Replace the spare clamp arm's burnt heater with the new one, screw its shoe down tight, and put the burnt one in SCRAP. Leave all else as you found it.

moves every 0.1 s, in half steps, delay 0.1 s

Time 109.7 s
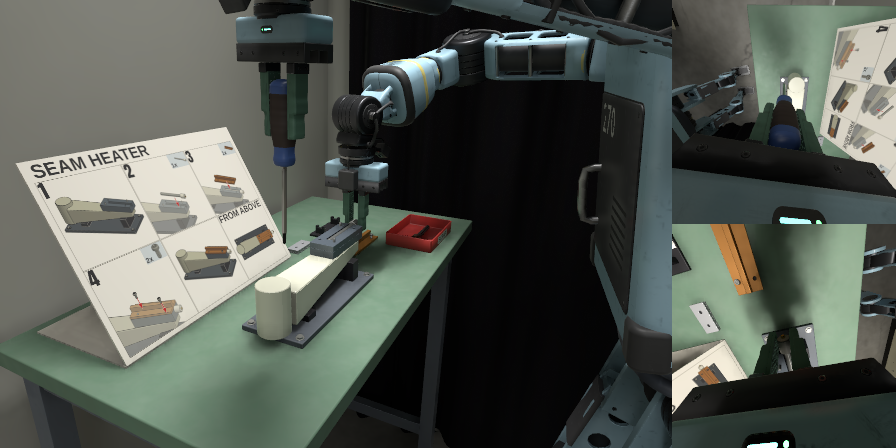C519 R511578464500600500589500454016e570498507 L487524390500600500423500564029e509483318

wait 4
R502498500
R502500500500500500520
R502500500
hold
hold
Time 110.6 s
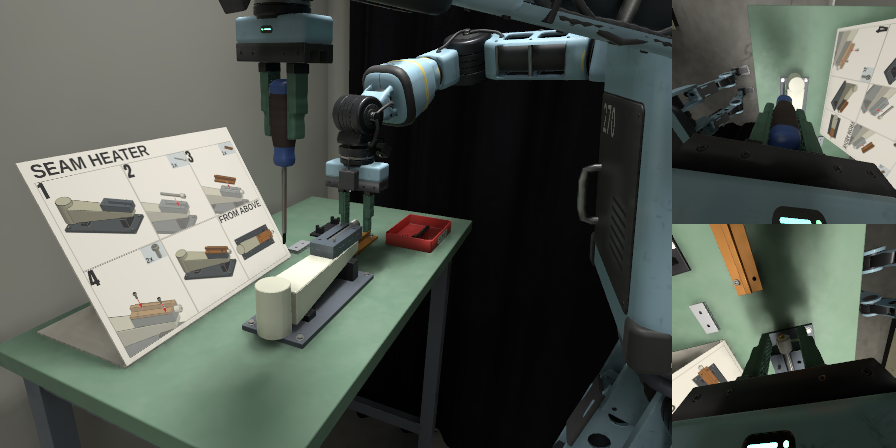C519 R512578464500600500589500454036e570498507 L487524390500600500423500564029e509483318

R500496500
R500476500
R500456504
R500452526
R503464553
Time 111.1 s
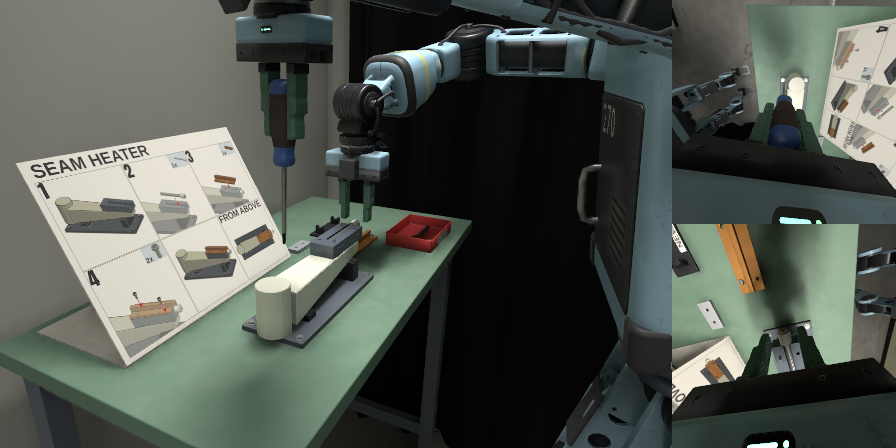C519 R512572465500600500589500454036e571496508 L487524390500600500423500564029e509483318

R507494581
R507526597
R505552595
R505560579
R504552561
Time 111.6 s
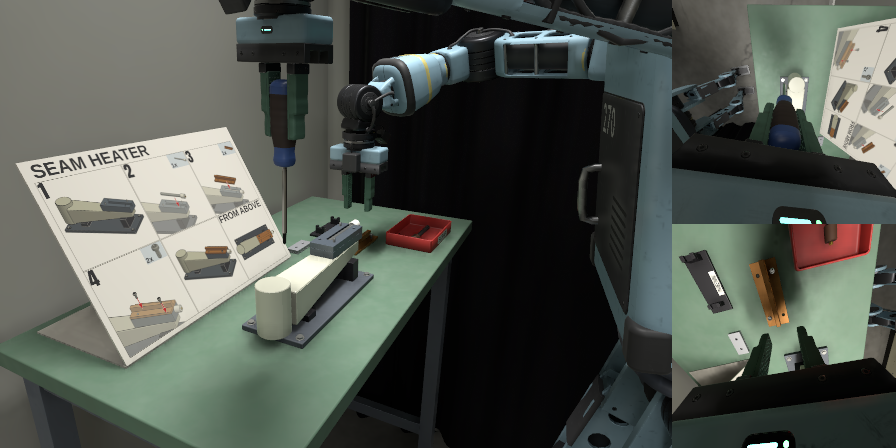C519 R513576487500600500589500454036e580497516 L487524390500600500423500564029e509483318

R502536542
R500518520
hold
hold
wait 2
R502520504500500500497
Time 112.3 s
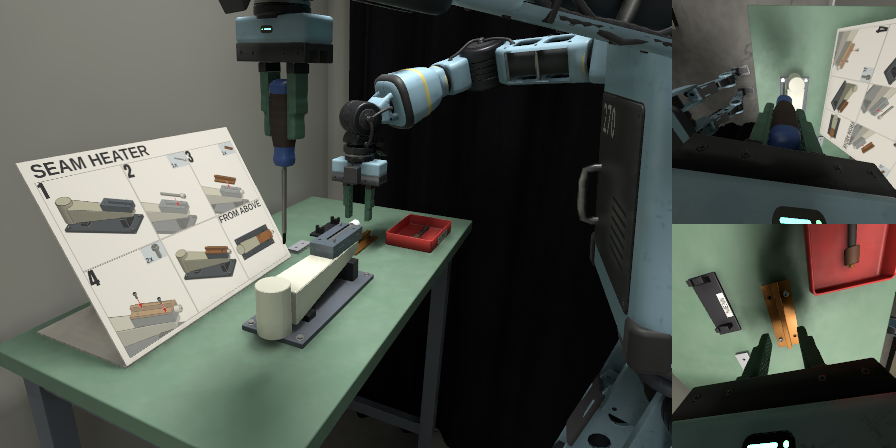C519 R514583494500600500589500454036e582502518 L487524390500600500423500564029e509483318

R503542506
R505554509e496522496
R503552506e497520494
R502546504
R500536502
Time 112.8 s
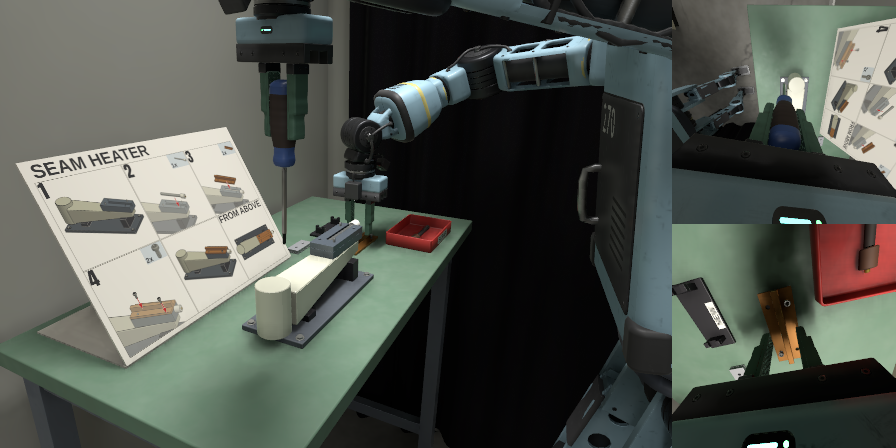C519 R515593496500600500589500454033e581506517 L487524390500600500423500564029e509483318

R500522500
hold
hold
hold
hold
hold
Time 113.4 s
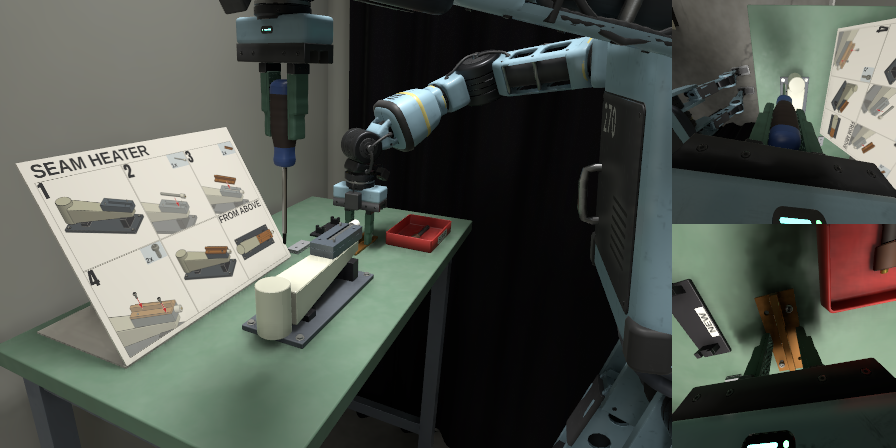C519 R515598496500600500589500454033e581509516 L487524390500600500423500564029e509483318

R502504498498500500467
hold
hold
R502504500
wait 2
R500492500
R500470496
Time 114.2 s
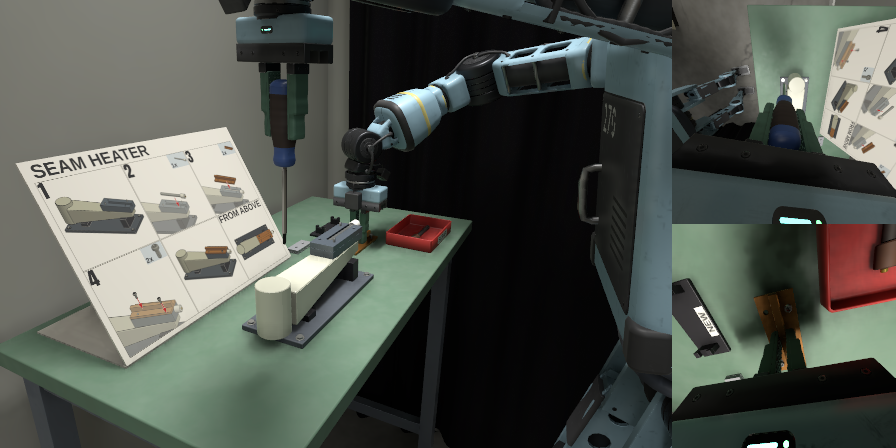C519 R515597496499600500589500454008e581509516 L487524390500600500423500564029e509483318

R497434494
R495402489
R495388484
R494390475
R490410459e489450491
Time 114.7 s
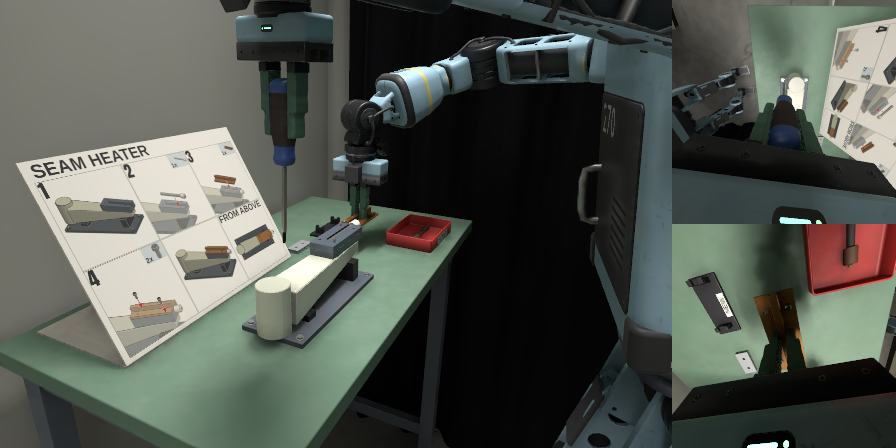C519 R514579494500600500589500454008e583500519 L487524390500600500423500564029e509483317

R484438432
R478462408
R476480391
R474492385
R474494385
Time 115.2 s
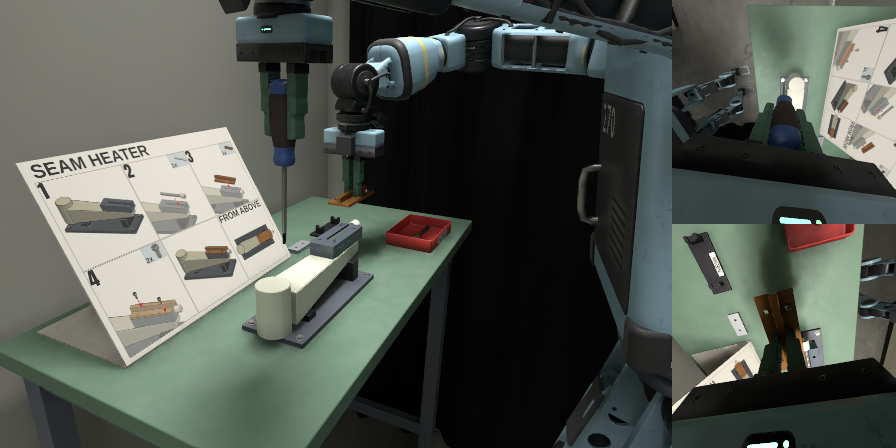C519 R509564474500600500589500454008e575492511 L487524390500600500423500564029e509483318

R477498397
R481502418
R487512445
R493524467
R497526484
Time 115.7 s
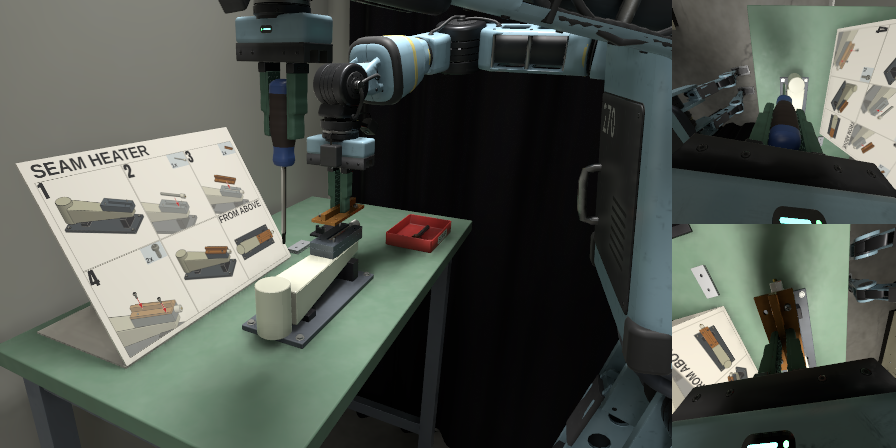C519 R503565450500600500589500454008e563494496 L487524390500600500423500564029e509483318

hold
hold
hold
hold
hold
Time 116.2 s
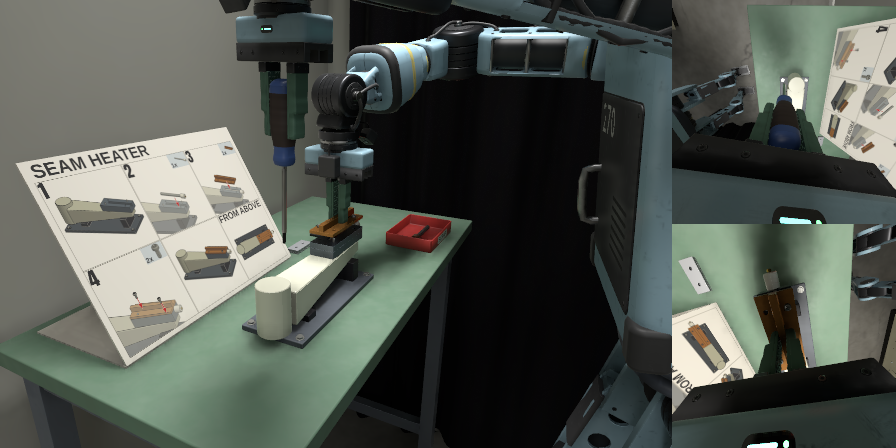C519 R503569447500600500589500454008e561496495 L487524390500600500423500564029e509483318

R500502500e498494496
R500506500
R500508500
R502510500
R500508500
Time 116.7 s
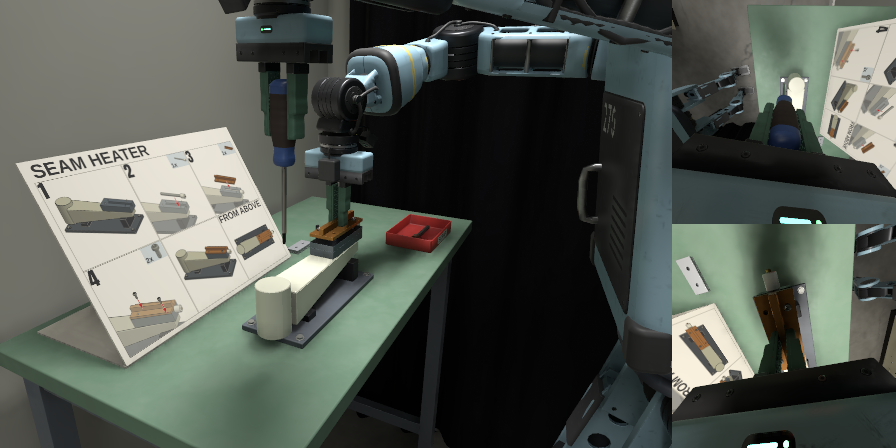C519 R503571448500600500589500454008e561496494 L487524390500600500423500564029e509483318

R500506500
R500504498
R500502498
R498502498
R500504498
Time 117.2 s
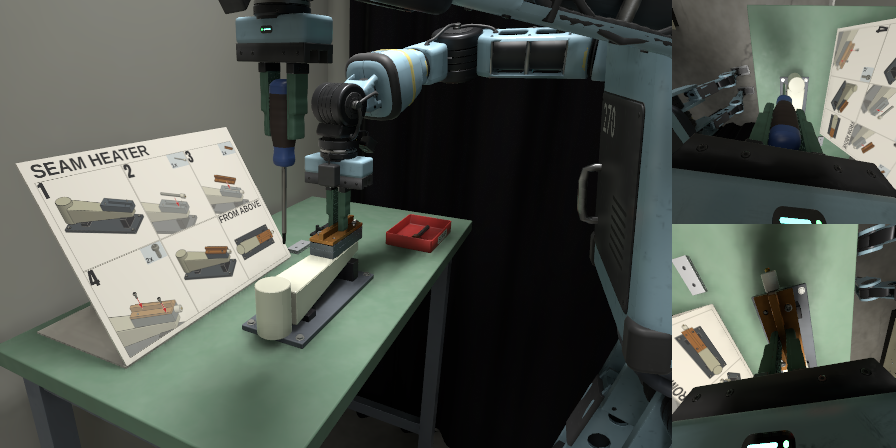C519 R503573447500600500589500454008e561497494 L487524390500600500423500564029e509483318

R500504498
R500506498
hold
hold
R500498500500500500500 L500498500
hold
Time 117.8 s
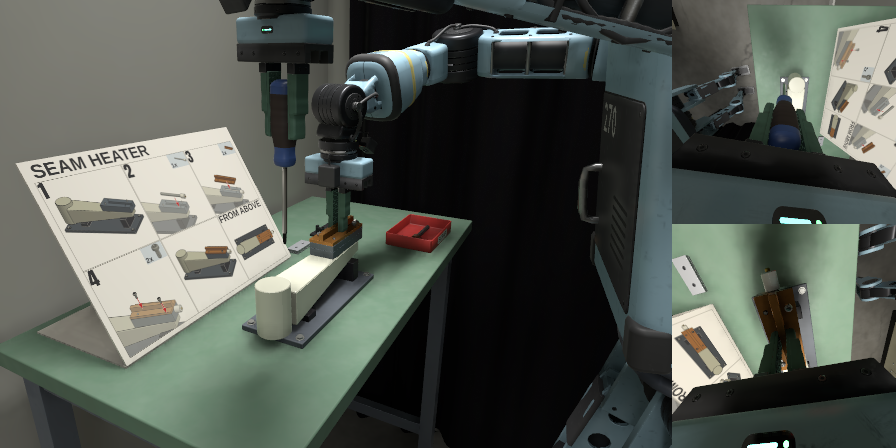C519 R503573447499600500589500454008e561497494 L487524390500600500423500564029e509483318

hold
hold
R498500500500500500527
hold
hold
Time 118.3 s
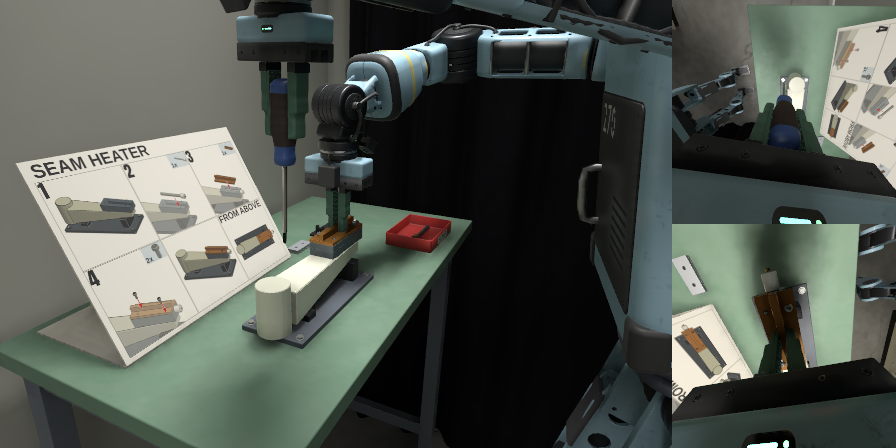C519 R503573447500600500589500454008e561497494 L488524390500600500423500564029e509483318

L498500500
hold
R502500500
R502494500 L503500508
R500476500 L505502529
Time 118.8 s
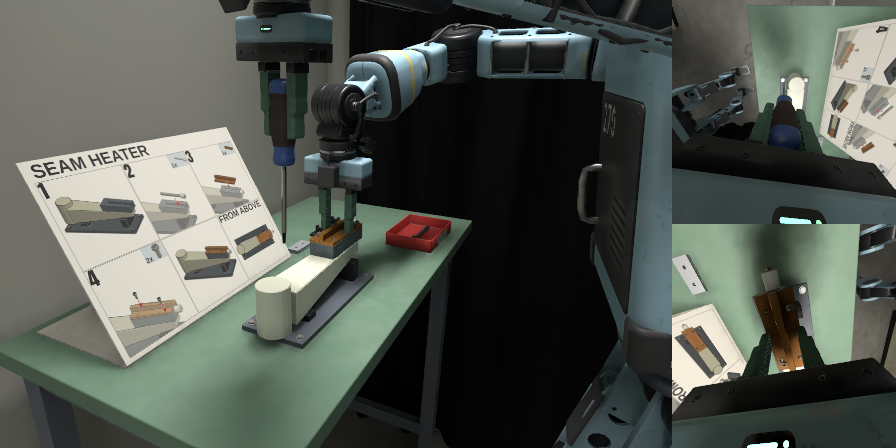C519 R503573447499600500589500454035e561497494 L487524390500600500423500564029e509483318

R499456506 L509504555500498500500
R502448526 L514508586
R503452556 L520510610500498500500
R502474591 L521510620
R502492615 L521510622500498502500
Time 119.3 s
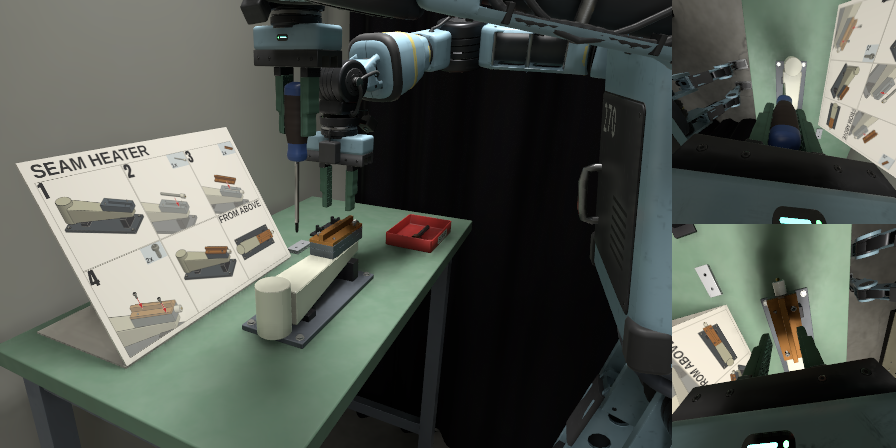C519 R503562453499600500589501454035e564492498 L491526408500600500422500563029e507483334

R505502621 L521512620502496502500
R503502623 L522516614
R503502623 L516528594
R503502621e533500533 L510538565500500500500
R503502621 L505540533
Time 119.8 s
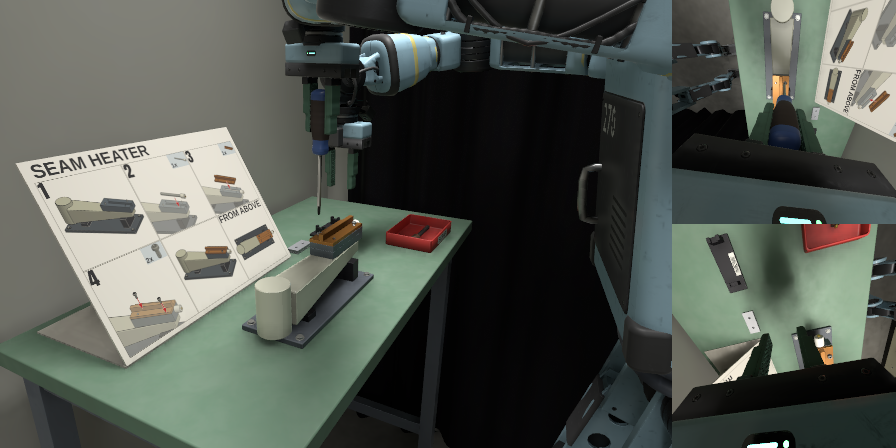C519 R504562485500600500589500454035e575493512 L497530438500600500421500561029e512484363

R501500617 L501532510
R504502613 L498520500
R503500601
R503500579
R501502550
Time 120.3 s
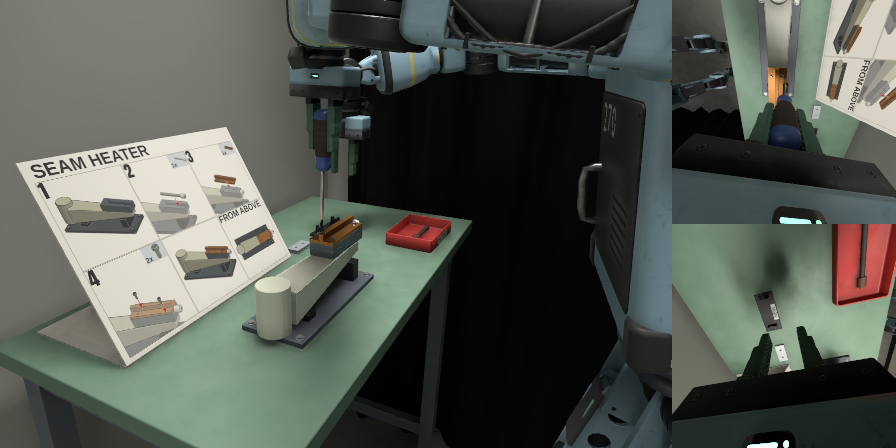C519 R506562517500600499589500454035e582494518 L497537443500600500421500561029e513487368

R500500522
hold
R498500500
hold
R500500500
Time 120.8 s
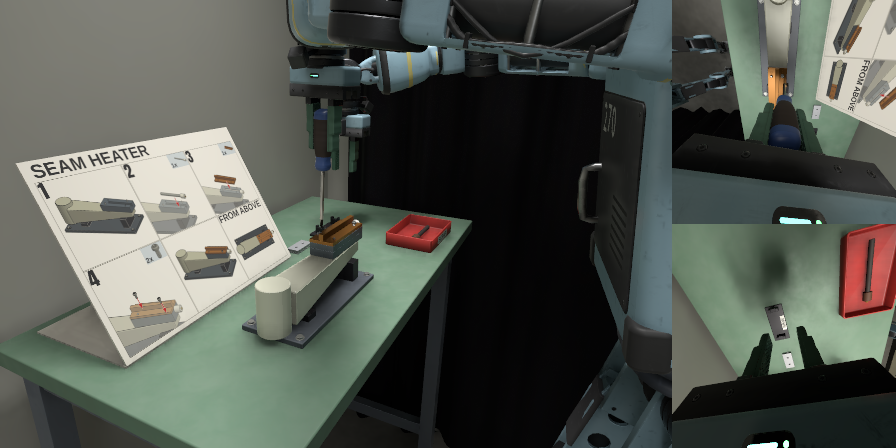C519 R506562523500600500589500454035e582495518 L497537443500600500421500561029e513487368

hold
hold
L504502500
L508504501
L506508501
L502510500
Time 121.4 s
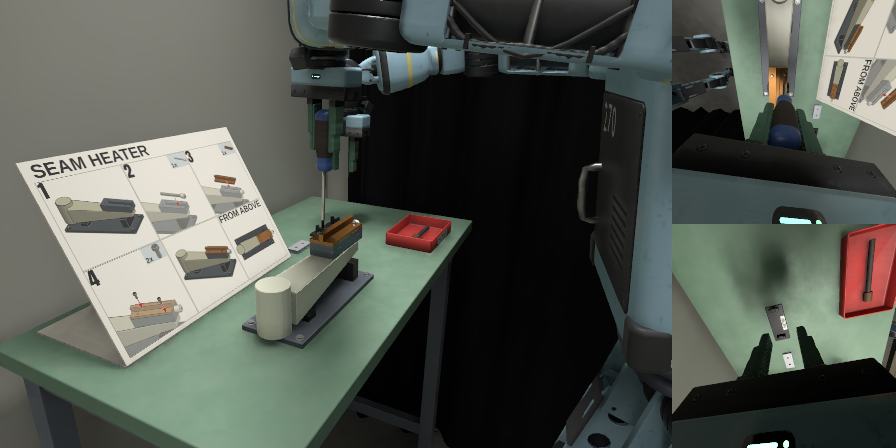C519 R506562523500600500589500454035e582495518 L498538443500600500421500561029e513487367

L500512500
L500510500
L500510500
L500512500
L500498500
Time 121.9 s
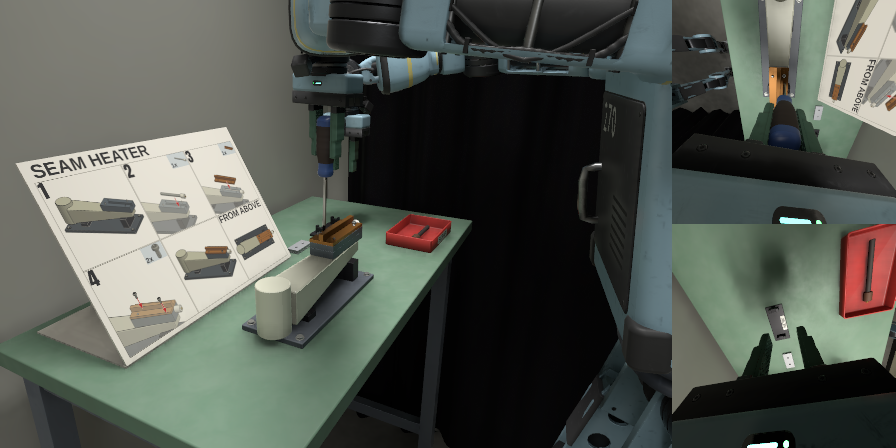C519 R506562523500600500589500454035e582495518 L498540443500600500421500561029e513489367

hold
hold
hold
hold
hold
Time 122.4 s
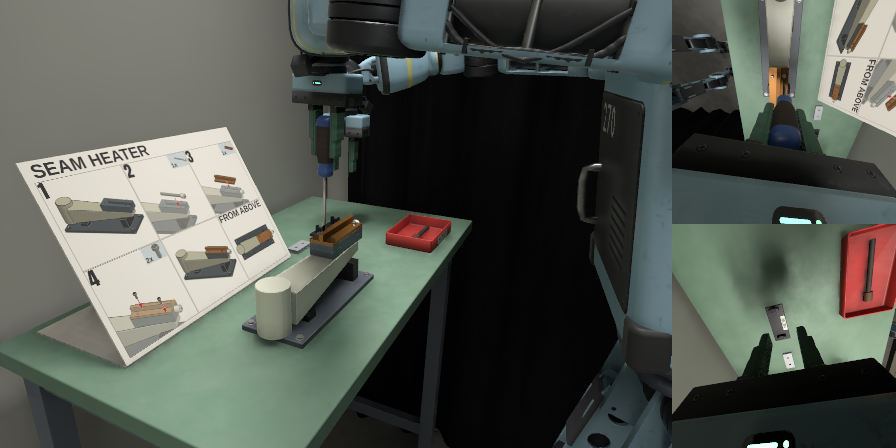C519 R506562523500600500589500454035e582495518 L498540443500600500421500561029e513489367

L500486502
L498476498
L492482481
L487498467
L488504475
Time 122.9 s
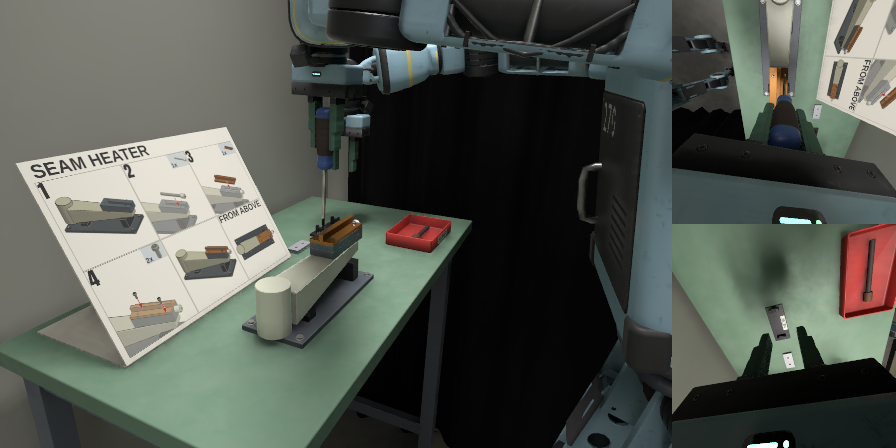C519 R506562523500600500589500454035e582495518 L498536442500600500421500561029e513487366

L495506491
L500508502
L502510502
hold
L500502500
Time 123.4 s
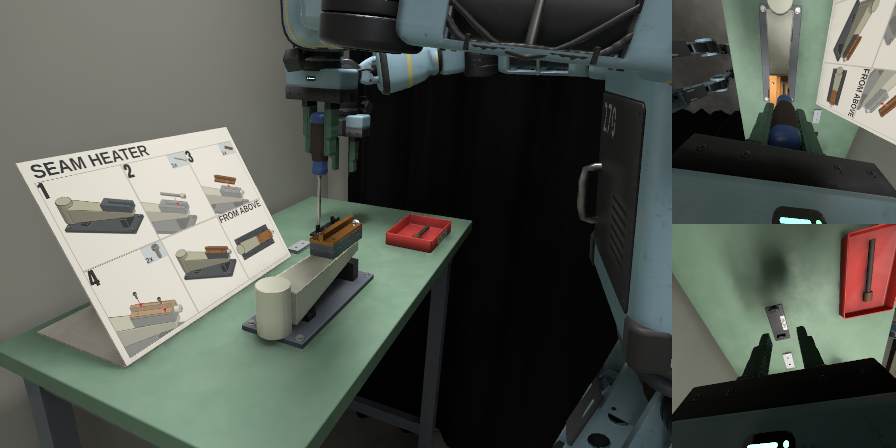C519 R506562523500600500589500454035e582495518 L496538439500600500421500561029e512488363

L500500504
L501500506
L503500508
L501500508
hold
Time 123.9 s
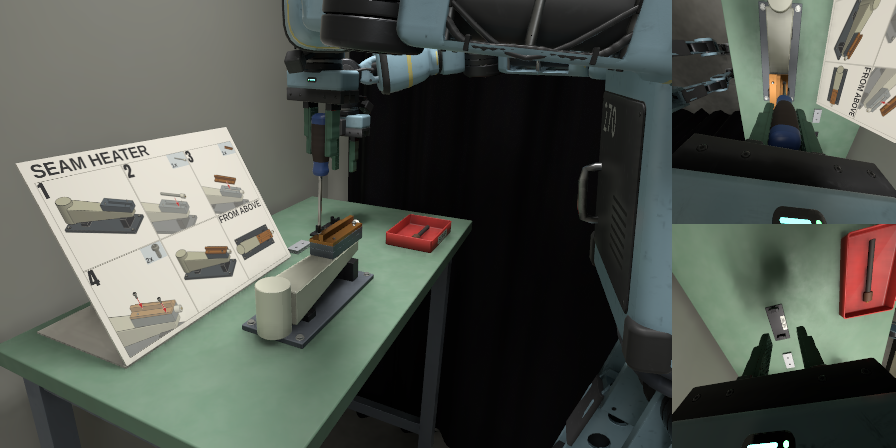C519 R506562523500600500589500454035e582495518 L497538440500600500421500561029e512488364

hold
L500502502
L500504500
hold
hold
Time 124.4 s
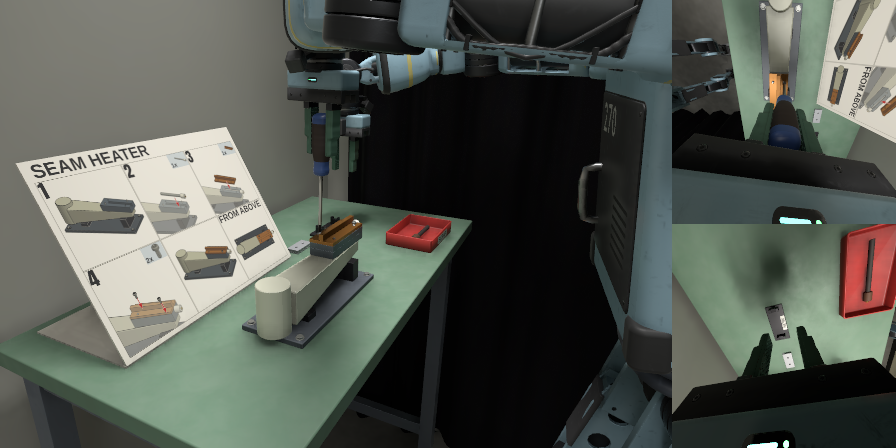C519 R506562523500600500589500454035e582495518 L497539440500600499421500561029e512488365

hold
L500502502
L500500502
hold
L500500504
L501500506
L501500508
L500500504
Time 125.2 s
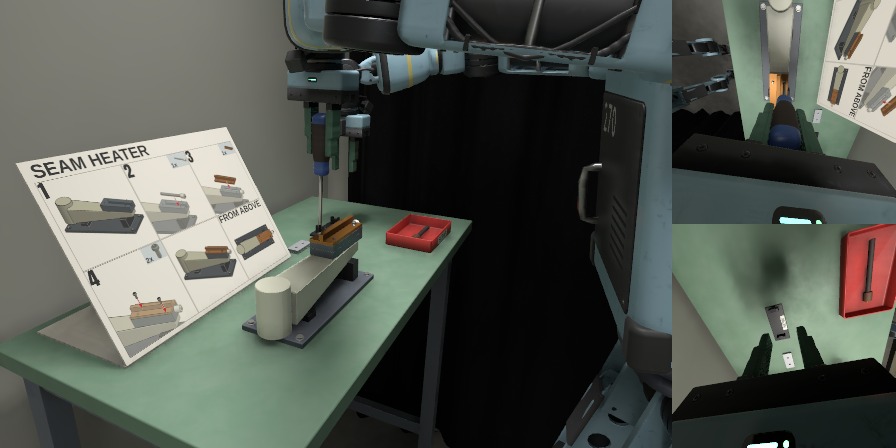C519 R506562523500600500589500454035e582495518 L497539440500600499421501561029e513488366

L498500498
L498502496
L498504498
hold
hold
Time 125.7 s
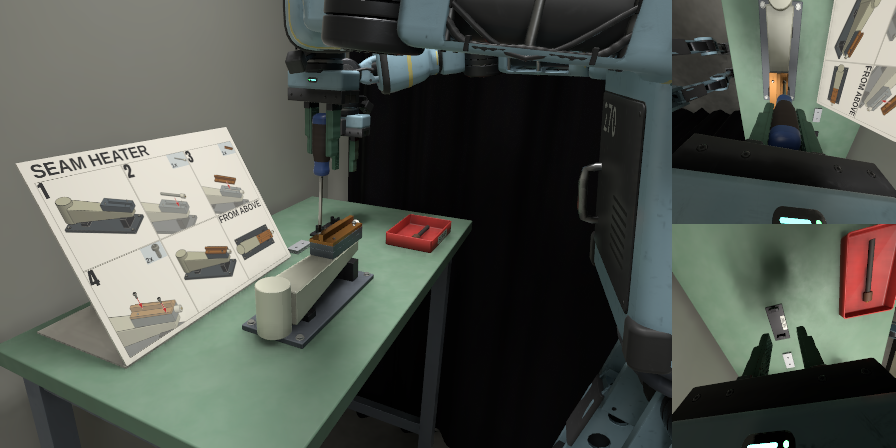C519 R506562523500600500589500454035e582495518 L497539440500600500421500561029e512488365

L498492500
L500480500
L505476507
L509482511
L507490509
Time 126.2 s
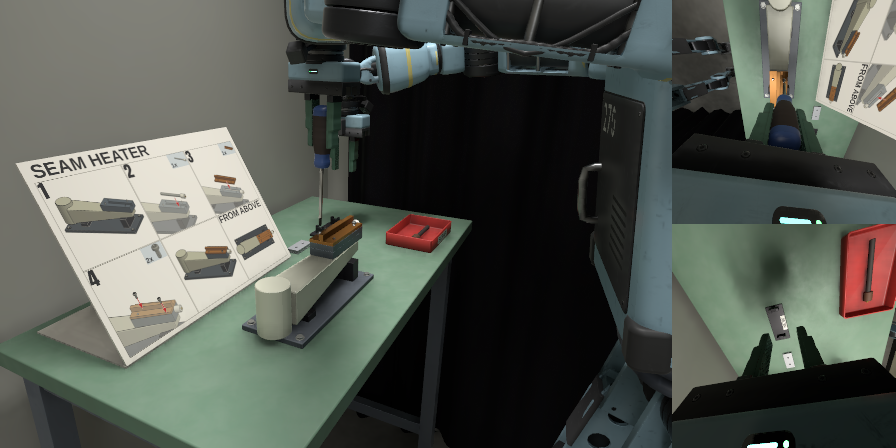C519 R506562523500600500589500454035e582495518 L497535441500600500421500561029e513486365

hold
L500500500
hold
hold
hold
hold
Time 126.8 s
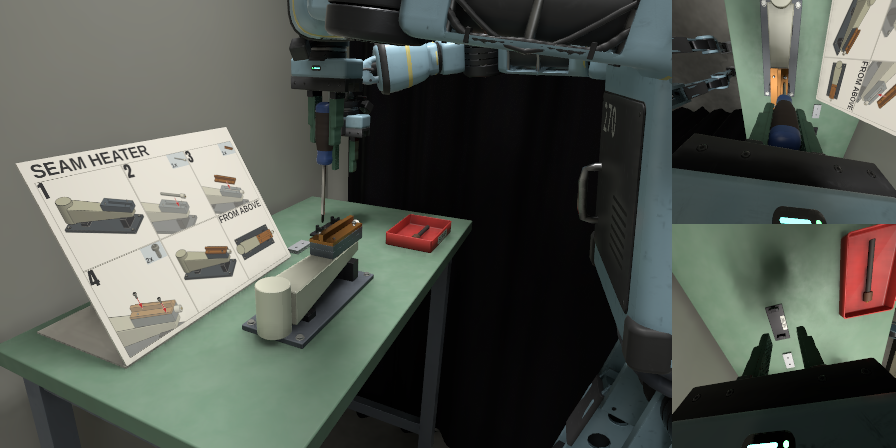C519 R506562523500600500589500454035e582495518 L498534442500600500421500561029e513486366

hold
L498502500
hold
L500502500
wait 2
L495510493
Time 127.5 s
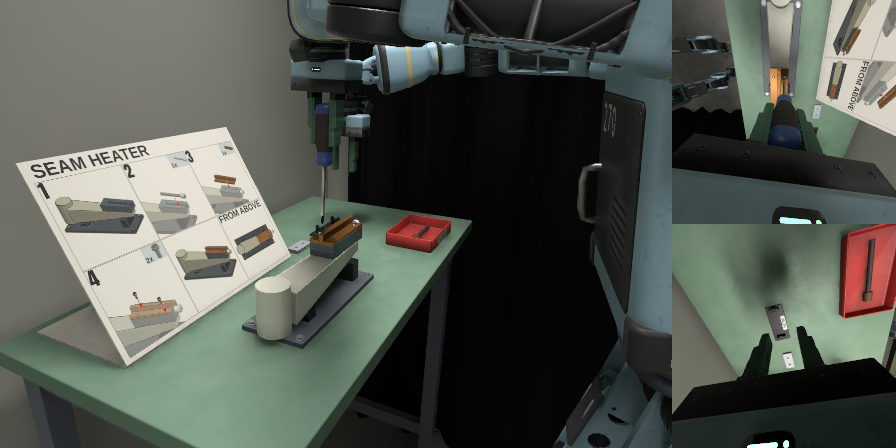C519 R506562523500600500589500454035e582495518 L498535442500600500421500561029e513486366

L493518487
L495516489
L498508496
L500510500
L500514500
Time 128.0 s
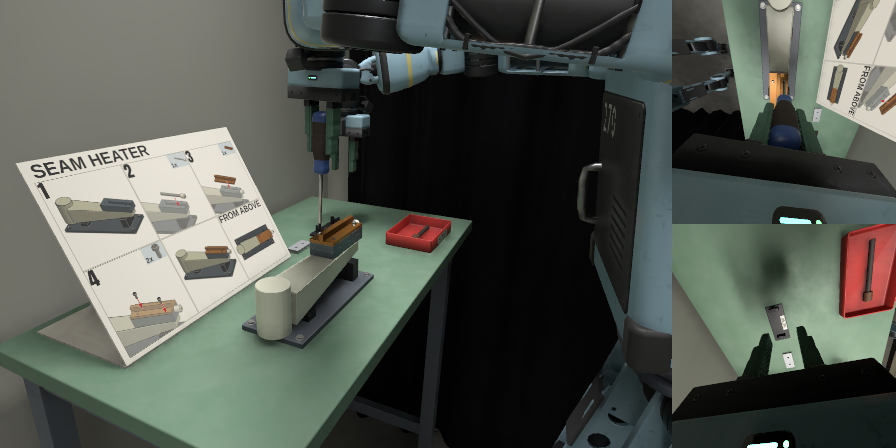C519 R506562523500600500589500454035e582495518 L497538440500600500421500561029e512488364

hold
hold
hold
hold
L500510498498546500500
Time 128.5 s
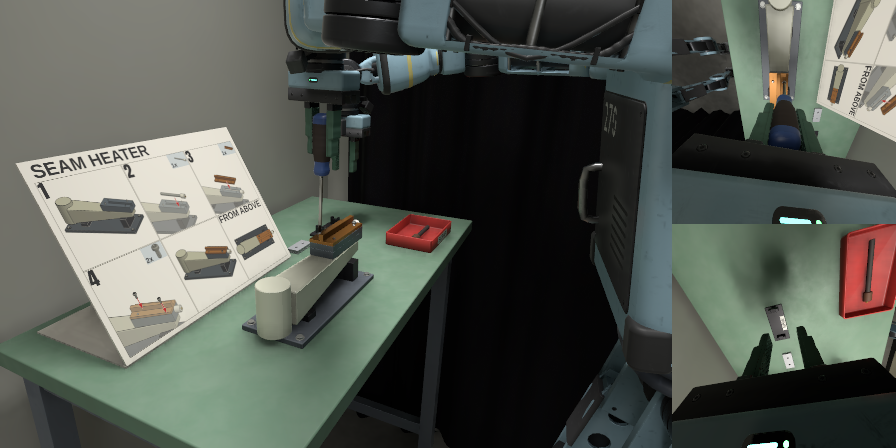C519 R506562523500600500589500454035e582495518 L497539440500600500421500561029e512488364

L502510496498594500500
L502510496498614500500
L503510494498614500500
L501510494498614500500
L501510494498616500500
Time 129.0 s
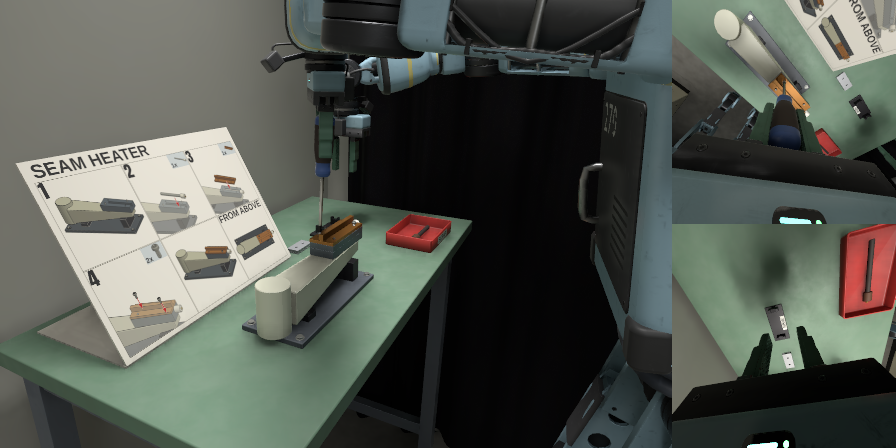C519 R506562523500600500589500454035e582495518 L497539439500600500495500600029e512489364

L499510494498616500500
L499510494498616500500
L496510496498616500500
L496510496498614500500
L494510497498614500500
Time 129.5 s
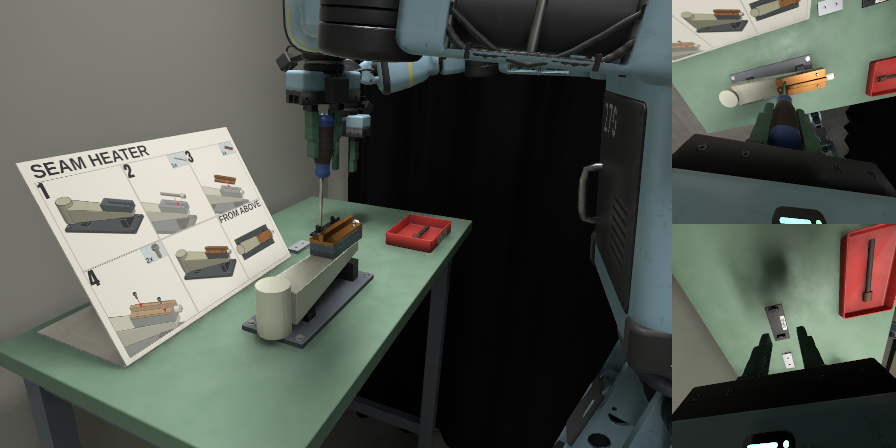C519 R506562523500600500589500454035e582495518 L497539438499600500586500551029e511490362

L494510497498616500500
L494510499498616500500
L494510499498616500500
L494510501498614502500
L496510502498614502500
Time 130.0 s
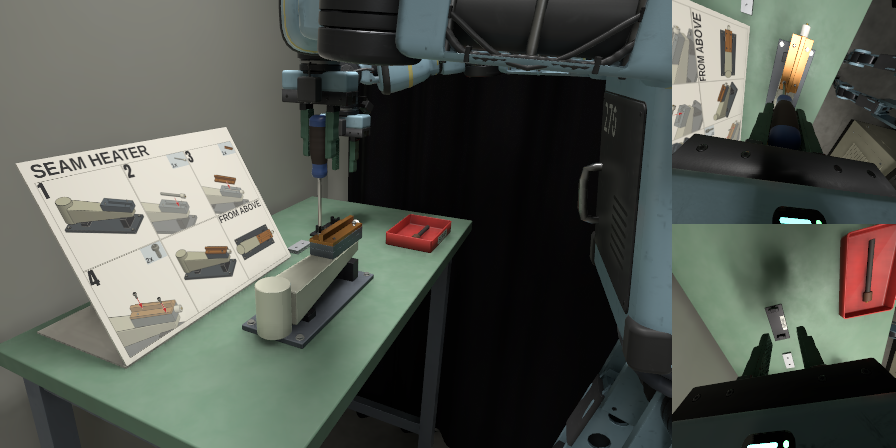C519 R506562523500600500589500454035e582495518 L496539437500600501586501449029e511490362

L496510504498614502500
L496510504496614500500
L495510506496616500500
L497510506498616502500
L500510504498616502500
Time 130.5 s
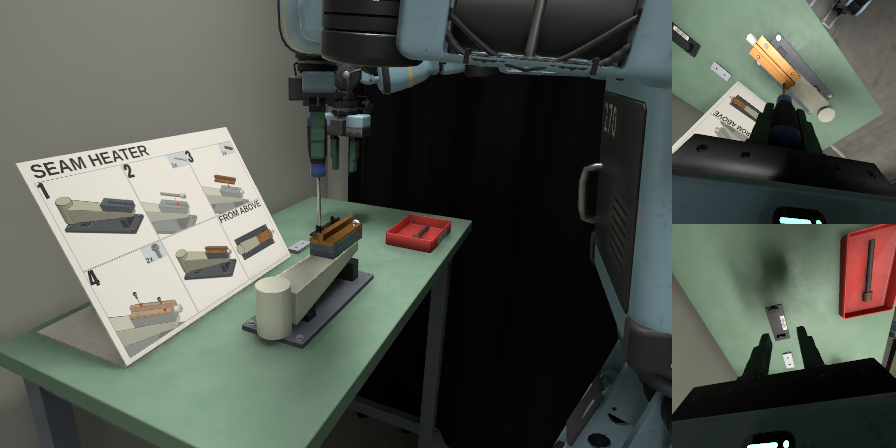C519 R506562523500600500589500454035e582495518 L495539439500600500497500400029e511491363

L500508504498606502500
L500500502498566500500
L498492500498518500500
L498488498500458500500
L498490496500412500500
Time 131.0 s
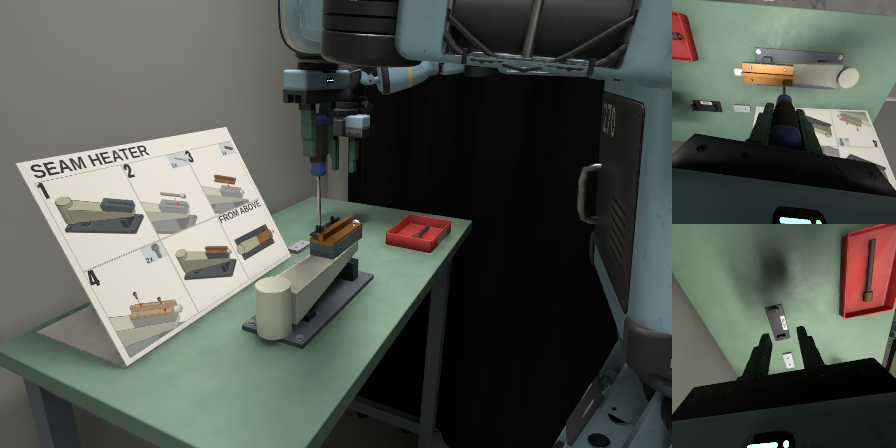C519 R506562523500600500589500454035e582495518 L495538439500600500445500417029e512491364

L501496494502392500500
L501500494502388500500
L503500494502388500500
L504500496502388498500
L504500496502388498500
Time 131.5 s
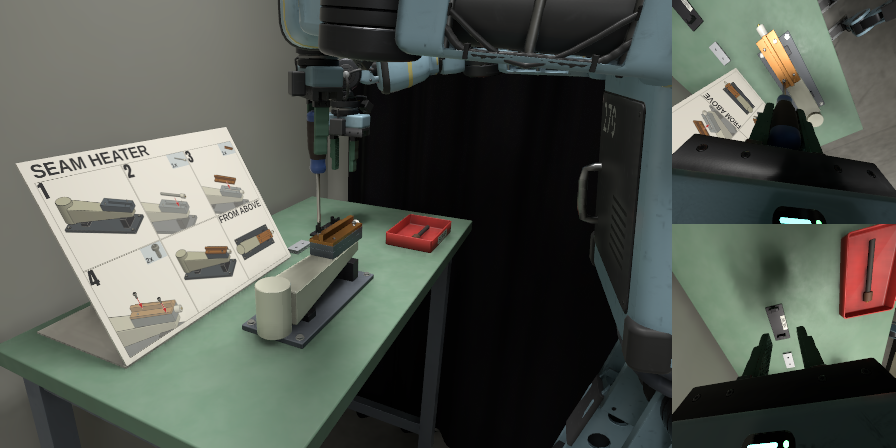C519 R506562523500600500589500454035e582495518 L495537438499600500541501409029e511489363

L504502496502388498500
L504502498500388500500
L504502498500388500500
L506500501502388500500
L504500500502388500500
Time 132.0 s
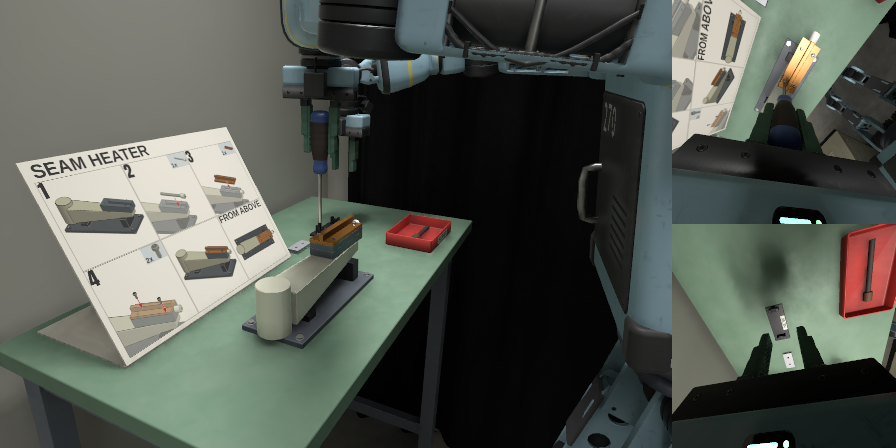C519 R506562523500600500589500454035e582495518 L496537437499600500600501491029e511489362

L504500502502388498500
L504500502502388498500
L504500504500386500500
L504500504500388500500
L503500506502388500500
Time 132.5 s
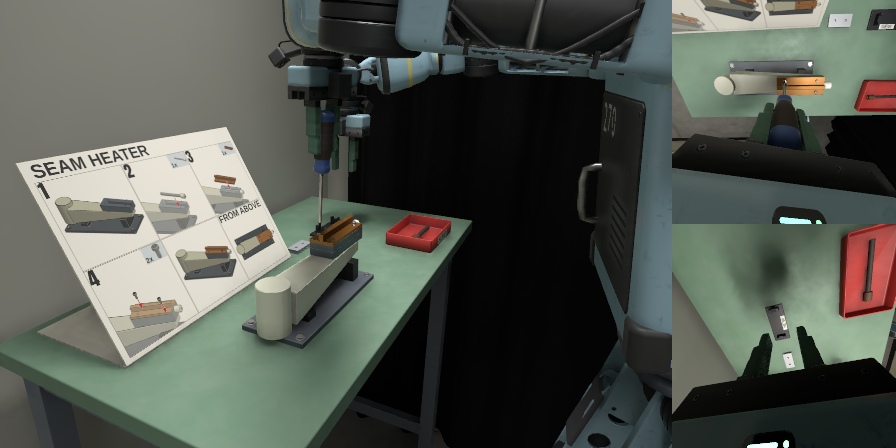C519 R506562523500600500589500454035e582495518 L497537438500600500557500582029e511489362

L501500506502388500500
L499500506502388500500e503490506
L497500506502388500500
L498500504502388498500
L498502504502396498500
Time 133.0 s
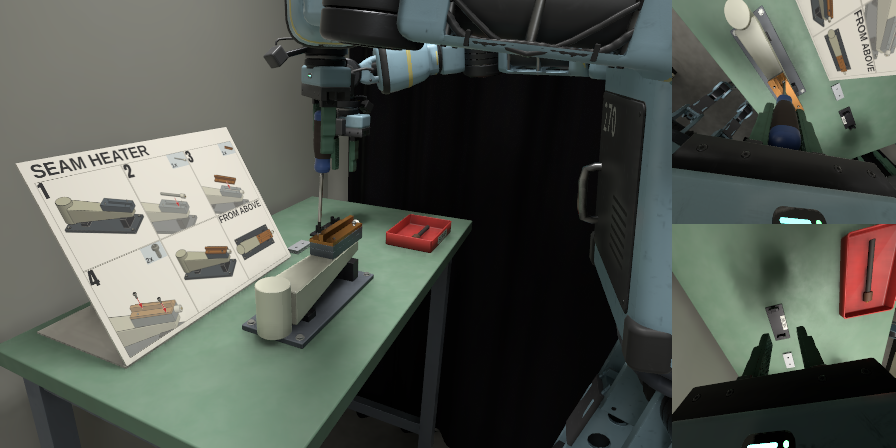C519 R506562523500600500589500454035e582495518 L497537440499600500457499590029e512487364

L498502502500426500500
L498504500500462500500
L498510500500486500500
L500514500
L500510500
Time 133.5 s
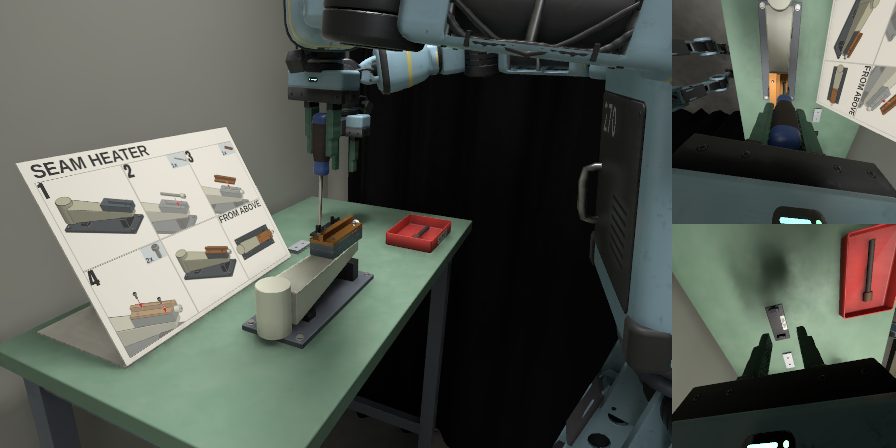C519 R506562523500600500589500454035e582495518 L497539440500600500421500561029e512487364

hold
hold
L502508498500548500500
L504508496498596500500
L502510496498612500500
L503510494498614500500
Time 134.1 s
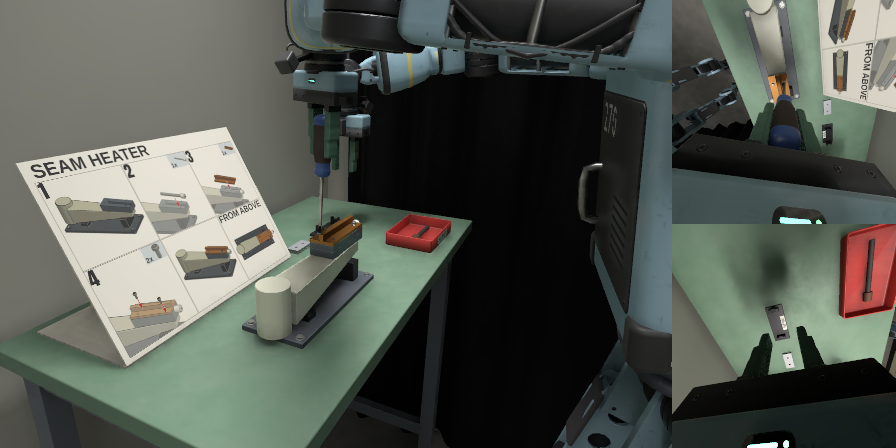C519 R506562523500600500589500454035e582495518 L497539440499600500446499584029e512488364

L501512494498616500500
L501512494498616500500
L499510494498616500500
L497510494498618500500
L496510496496616500500
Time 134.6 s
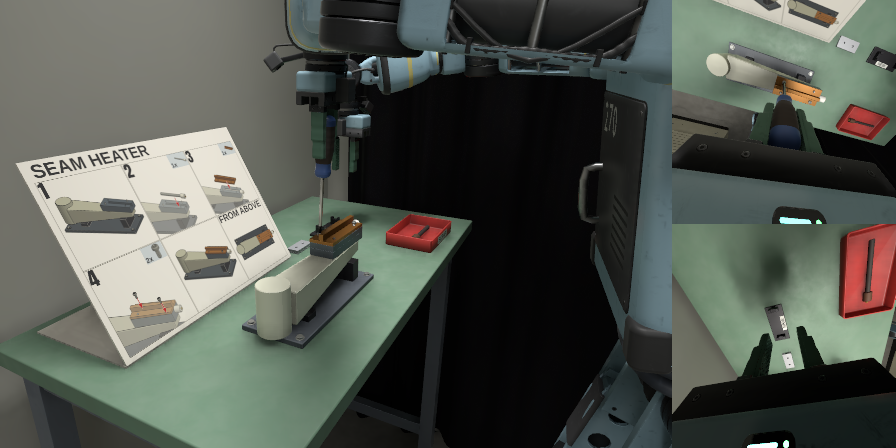C519 R506562523500600500589500454035e582495518 L497539438499600501547500588029e511489362

L496510496496616500500
L494510495498614500500
L494510495498618500500
L494510497498616500500
L494510499496616500500
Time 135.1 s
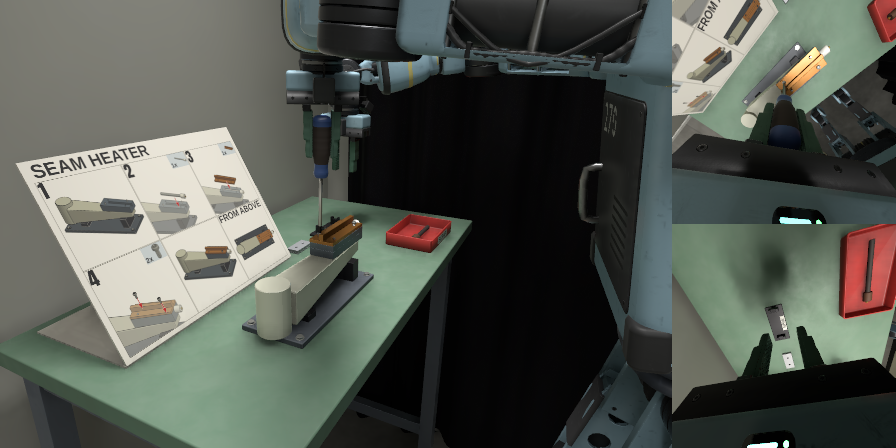C519 R506562523500600500589500454035e582495518 L496539437500600501600500500029e511490361

L494510501496616500500
L496510502498616502500
L496510502498616502500
L496510504498616500500
L495510506496616500500
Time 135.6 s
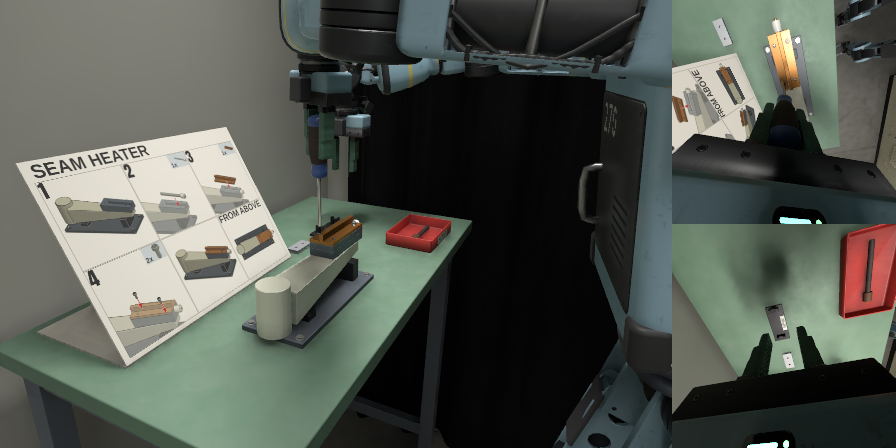C519 R506562523500600500589500454035e582495518 L495539438499600501549501413029e511490362

L497510506498616502500
L499510506498618502500
L500510504498608502500
L500500502498568500500
L500492500500518500500
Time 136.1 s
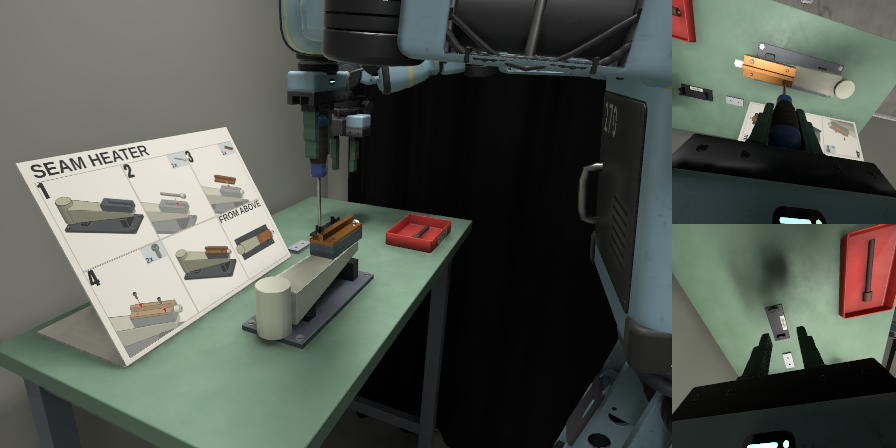C519 R506562523500600500589500454035e582495518 L495539439500600500449500414029e512490364

L498488498500460500500
L498490496500414500500
L501498494502392500500
L501500494502386500500
L501500494502386498500
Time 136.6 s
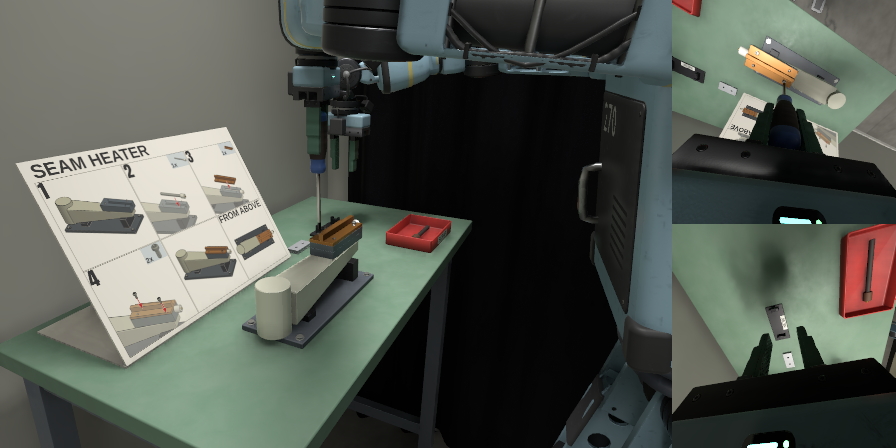C519 R506562523499600500589500454035e582495518 L495537439499600500489500401029e512489364

L502500496502390498500
L504502496502388500500
L506502497500388500500
L506500497500388498500
L504500498502388500500
